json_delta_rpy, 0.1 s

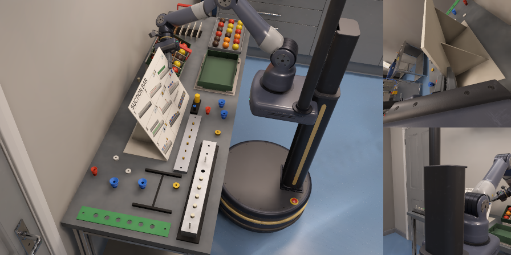R 567 122 180, -28 82 -51, 87 -1 -50, 3. Base. Camera 232 1511 1213, 11 -70 -71, -98 -19 5

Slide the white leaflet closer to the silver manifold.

{"arm": {"position": {"x": -5.4, "y": 5.9, "z": 0.1}, "grip": 0.00}}
